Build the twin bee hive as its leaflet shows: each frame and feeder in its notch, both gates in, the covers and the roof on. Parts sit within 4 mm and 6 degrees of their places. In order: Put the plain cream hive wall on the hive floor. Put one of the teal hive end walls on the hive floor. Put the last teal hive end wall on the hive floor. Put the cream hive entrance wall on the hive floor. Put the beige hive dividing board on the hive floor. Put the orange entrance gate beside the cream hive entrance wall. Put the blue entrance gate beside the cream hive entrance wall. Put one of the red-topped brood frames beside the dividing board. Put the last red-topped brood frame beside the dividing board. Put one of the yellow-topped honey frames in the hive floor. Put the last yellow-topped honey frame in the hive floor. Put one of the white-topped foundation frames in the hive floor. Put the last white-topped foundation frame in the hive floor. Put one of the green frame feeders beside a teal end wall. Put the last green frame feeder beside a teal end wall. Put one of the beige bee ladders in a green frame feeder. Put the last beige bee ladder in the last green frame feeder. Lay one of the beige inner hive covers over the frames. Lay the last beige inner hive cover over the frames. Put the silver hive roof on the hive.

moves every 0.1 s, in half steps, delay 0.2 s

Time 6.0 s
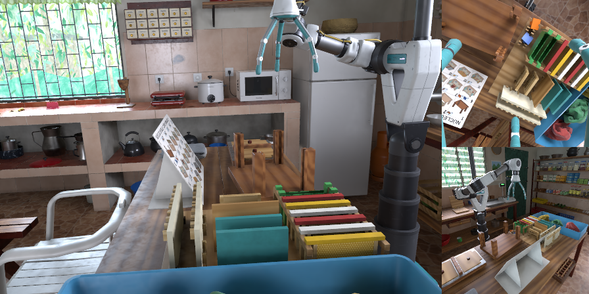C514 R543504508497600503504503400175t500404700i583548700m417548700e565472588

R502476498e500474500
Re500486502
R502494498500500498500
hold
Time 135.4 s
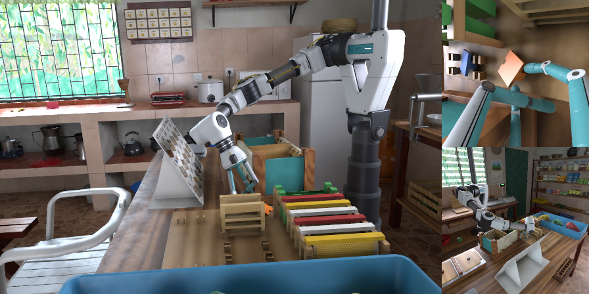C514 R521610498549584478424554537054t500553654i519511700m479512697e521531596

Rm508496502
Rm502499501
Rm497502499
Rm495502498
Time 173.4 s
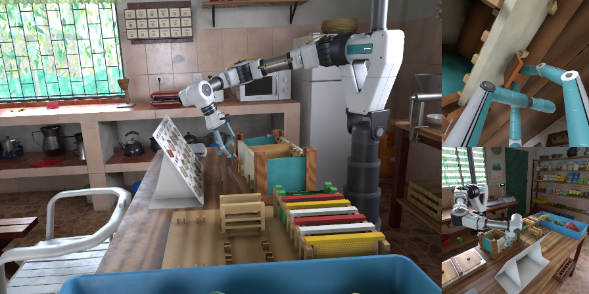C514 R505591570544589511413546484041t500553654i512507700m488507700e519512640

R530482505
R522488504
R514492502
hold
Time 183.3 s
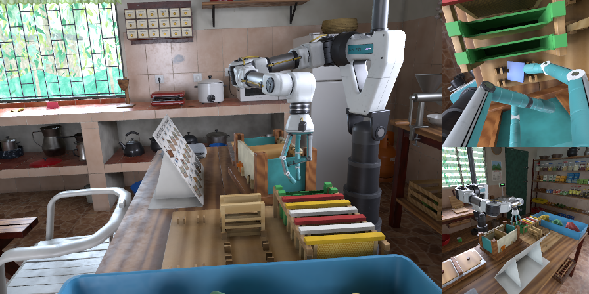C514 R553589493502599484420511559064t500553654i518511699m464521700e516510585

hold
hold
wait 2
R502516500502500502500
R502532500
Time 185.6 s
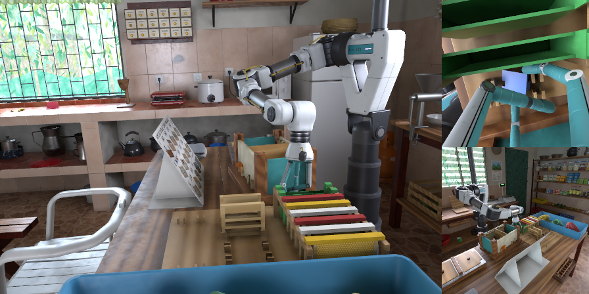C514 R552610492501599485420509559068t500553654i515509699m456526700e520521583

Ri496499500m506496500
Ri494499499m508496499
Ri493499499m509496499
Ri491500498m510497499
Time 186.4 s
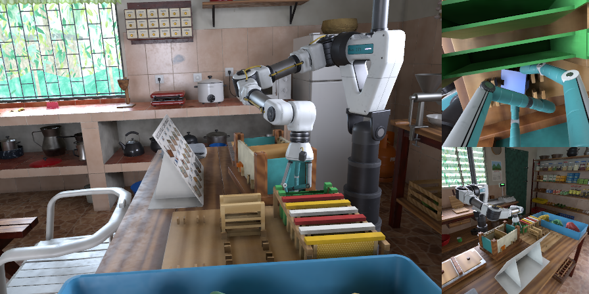C514 R552610492501599485420509559065t500553654i514507700m459523699e520521583

R502464498
R502440498
R500424498
R490406498502506500500
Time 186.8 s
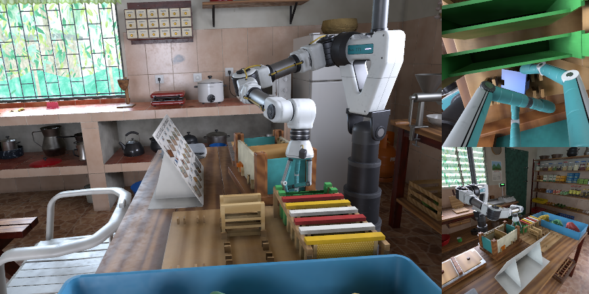C514 R552608492501599485420509559065t500553654i514507700m459524699e519520583

R478390498502510500500
R454388497502522500500
R430394496500530500500
R404418498500542500500
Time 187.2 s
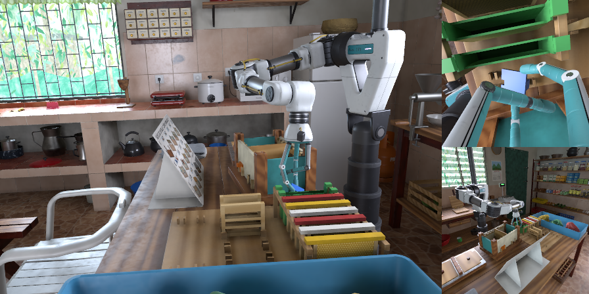C514 R550593492500599485421509561065t500553654i514507700m459524699e517513583

R386442497500550500500
R374466497500554502500
R372484497500556502500
R368504495500558502500
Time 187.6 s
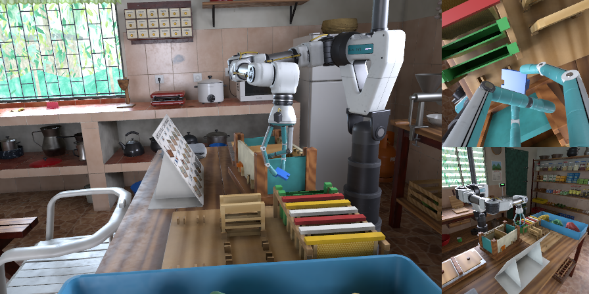C514 R535581492497599486437509577065t500553654i514507700m459524699e515505586

R370524495500556502500
R380550493500552502500
R396574494500546502500
R420594496500536502500
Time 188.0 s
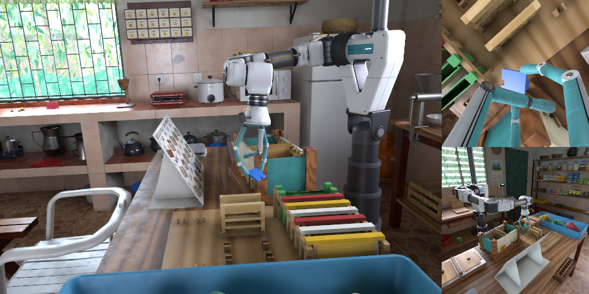C514 R513582491493599488463509593065t500553654i514507700m459524699e515504588

R444604501500524502500
R468596503500514502500
R486580504
R496560502
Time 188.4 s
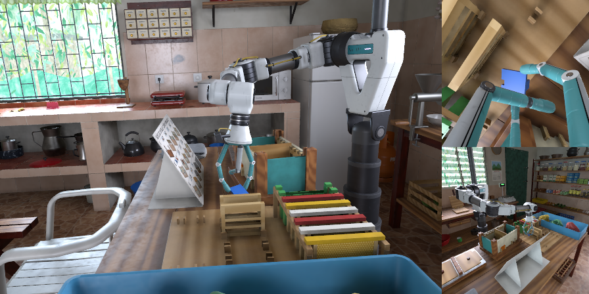C514 R500596491491599490482508598065t500553654i514507700m459524699e516510585

R500546500
R500538500
R502532500
hold
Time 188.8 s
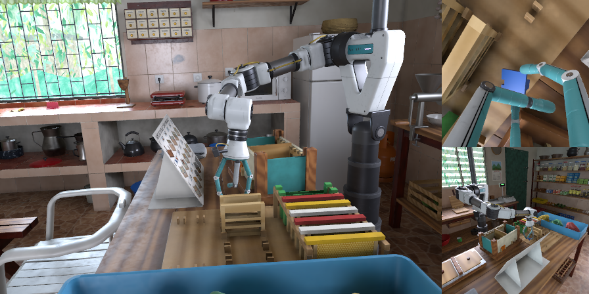C514 R499606492490599490484508598065t500553654i514507700m459524699e518516584

hold
R502502498
hold
hold
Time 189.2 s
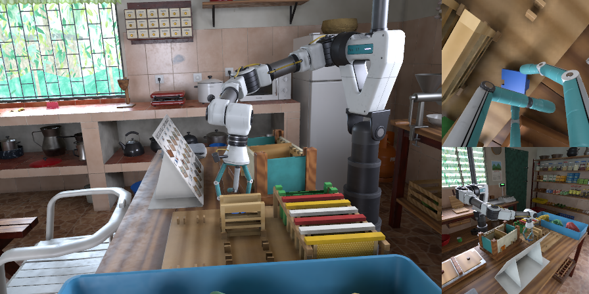C514 R499610492490599490483509598065t500553654i514507700m459524699e519518584

hold
Ri505503500m495503500
Ri508505500m491505500
Ri511506500m489507500
Ri504502500m496502500
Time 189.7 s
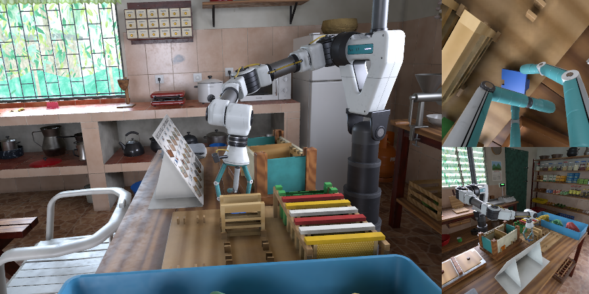C514 R499610492490599490483509598066t500553654i515507700m458524700e519518584

Ri498499499m502499500
Ri495498499m504497500
Rm503498500
hold
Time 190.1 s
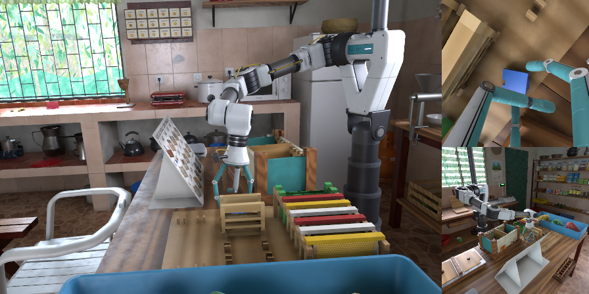C514 R499610492490599490483509598078t500553654i523512700m450529700e519518584

hold
R502476502498500500500
R502454504496498498500
R500438514482486492500
R495438528468472485500
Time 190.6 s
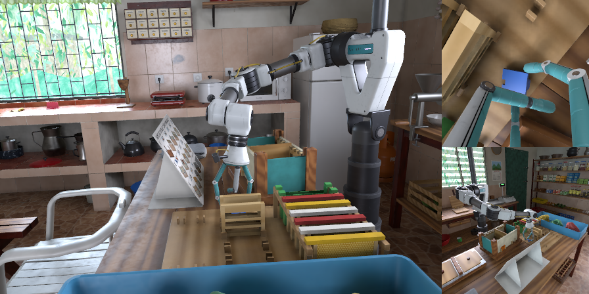C514 R499610492490599490483509598073t500553654i519511699m453527700e519518584

R489452540456462477500
R485466548451458473500
R483480550449456469500
R481490550449458467500
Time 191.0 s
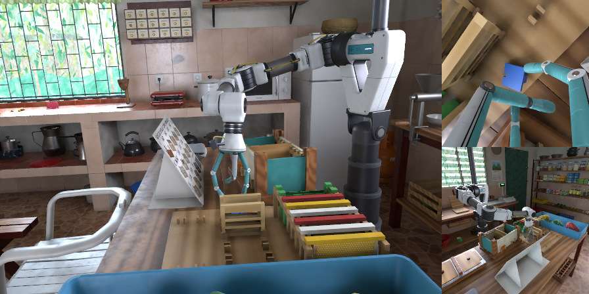C514 R499601494498597476474522594073t500553654i519511699m453527700e516517597

R481502546451460465500
R483516540457464467500
R487532528467474473500
R494540516478482484500
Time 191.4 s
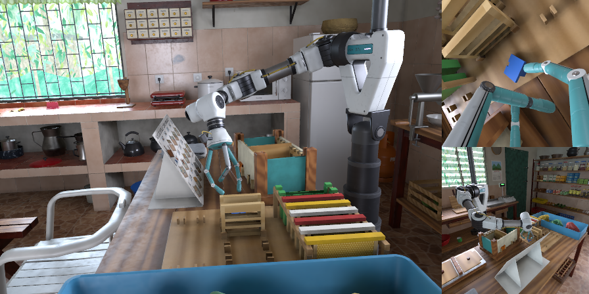C514 R497598500523586454461551576073t500553654i519511699m453527700e518527614

R500532506488492492500
hold
R502506500
hold
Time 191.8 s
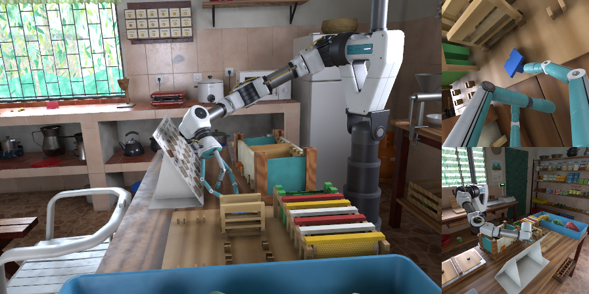C514 R496603504539575446459567563073t500553654i519511699m453527700e522535615

hold
hold
Rm510494500
Rm517490500
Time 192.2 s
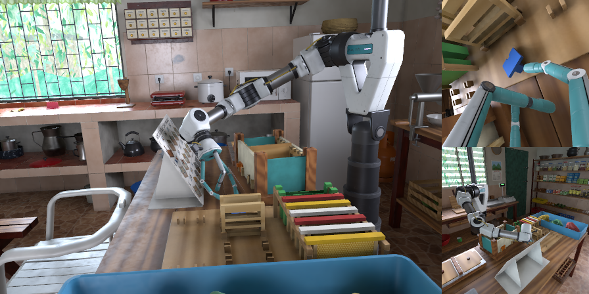C514 R496604504539574445460567562073t500553654i519511699m453527700e522536615

Rm516491500
Rm515492500
Rm512493500
hold
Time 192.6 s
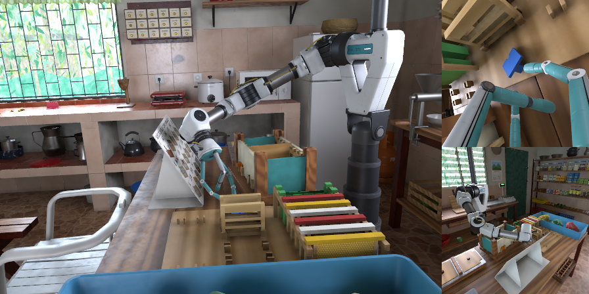C514 R496604504539574445460567562060t500553654i519511699m470517700e522536615

hold
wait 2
R508508490500498500500
R512520482500498498500
R519532474
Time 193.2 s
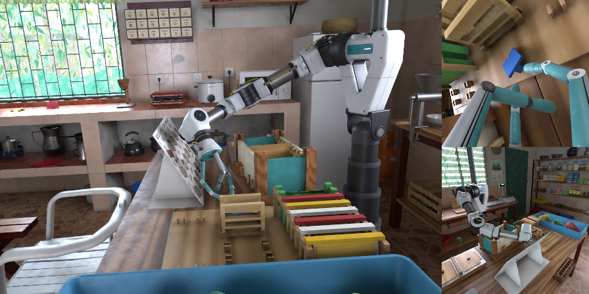C514 R496604504539574445459567562052t500553654i519511699m480511700e522536615

R519536470498498498500
R519532472
R514524478
R510514486500500500500
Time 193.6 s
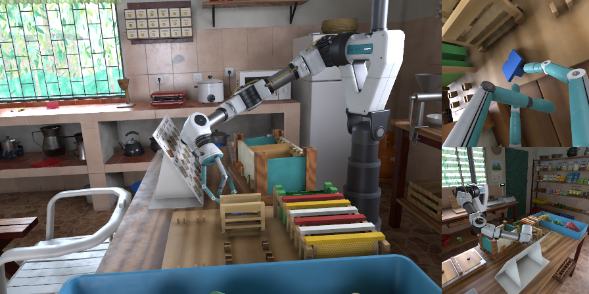C514 R498608501541573446460568561052t500553654i519511699m480511700e523538611

hold
hold
hold
hold
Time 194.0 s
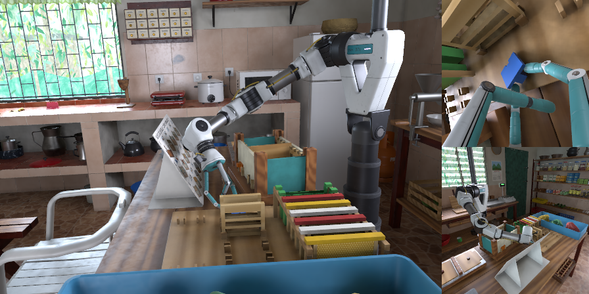C514 R500611498541573445460568561052t500553654i519511699m480511700e524540608

Ri492496500m508496500
hold
hold
Rm503498500
Ri496498499m505497499
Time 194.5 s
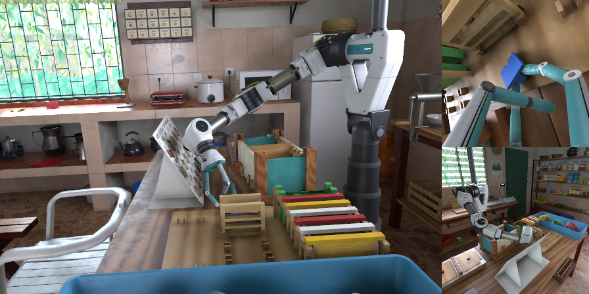C514 R500612498541573445460568561044t500553654i514508700m486508700e524540608

Ri494498499m506497498
Ri493498499m507497498
Ri491499499m508498497
Ri491499498m510499497
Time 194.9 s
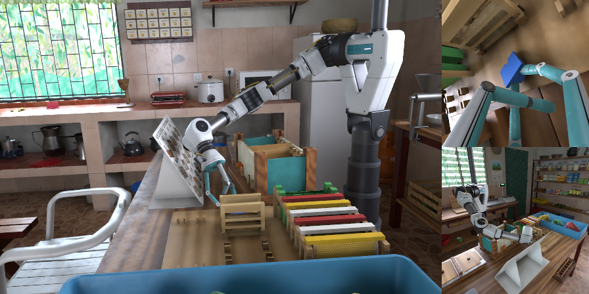C514 R500612498541573445460568561042t500553654i513506700m487506700e524540608

Ri490500497m510501496
hold
hold
hold
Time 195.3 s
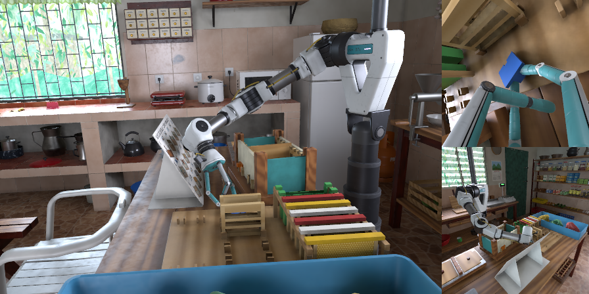C514 R500612498541573445460568561041t500553654i512506701m488506699e524540608

R504478500
R504460502500496500500
R506442518504480504500
R507438534508462506500
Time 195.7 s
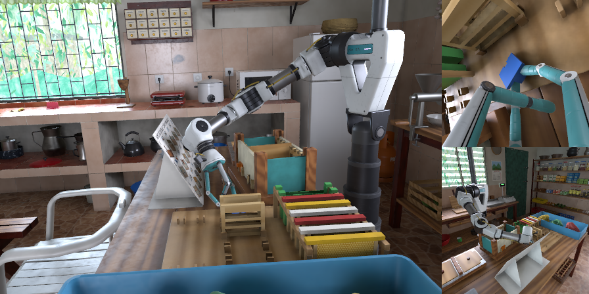C514 R500611498541573445460568561041t500553654i512507700m488507699e524540608

R507442550510444508500
R509452560510434510500
R511458566510430512500
R510460568510428514500
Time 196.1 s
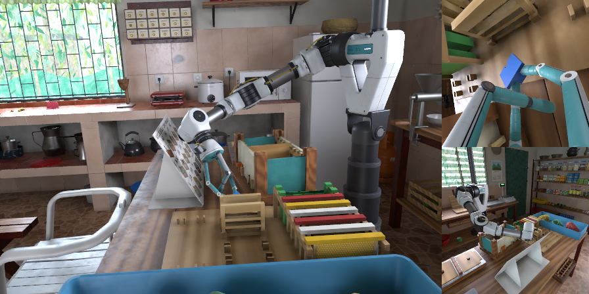C514 R501603503547576454449565556042t500553654i512507700m488507699e521534608

R512460568510428514500
R513462566508428514500
R513464566506428516500
R513466566504428516500
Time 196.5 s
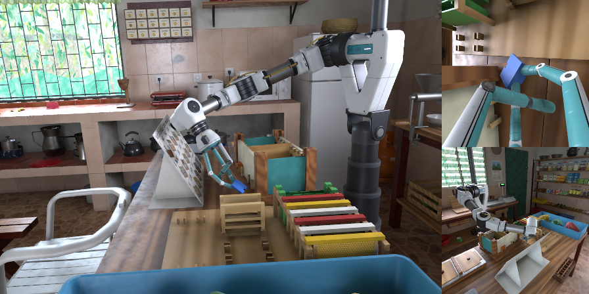C514 R502598513554580474429560538042t500553654i512507700m488507699e518526604

R513466564504432516500
R513470558502438514500
R513484544502452510500
R509496532500466506500
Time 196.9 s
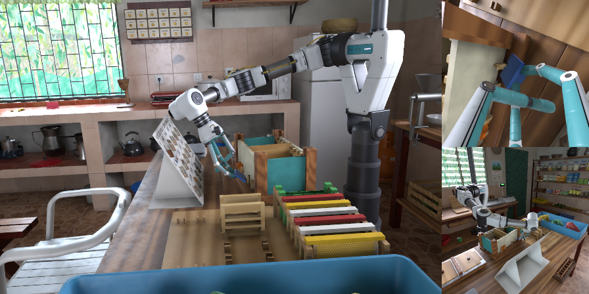C514 R504592526551586499414551504042t500553654i512507700m488507699e516520604

R508504518
R506502506500490502500
R504500502
hold
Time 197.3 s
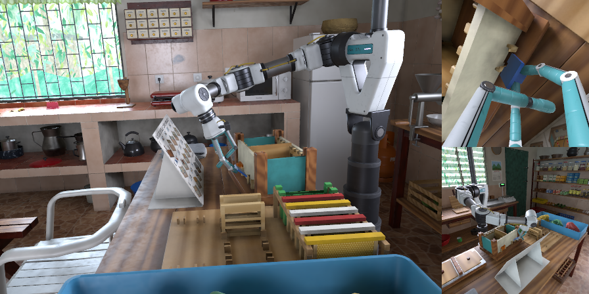C514 R505591533546588510413547485042t500553654i512507700m488507699e515517606

hold
R518502502
R532506505
R540502507
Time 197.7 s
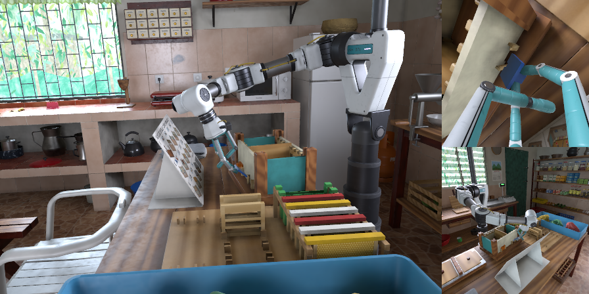C514 R505591534545589511413546483042t500553654i512507700m488507699e515517606

R538494507
R534484507
R530478505
R530476505
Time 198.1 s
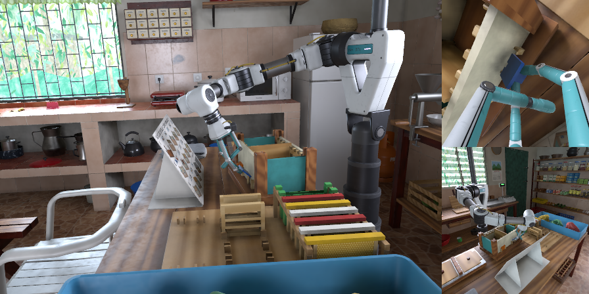C514 R509592535545589511413546484042t500553654i512507700m488507699e515518610

R530476505
R532480505
R530482503
R522488502
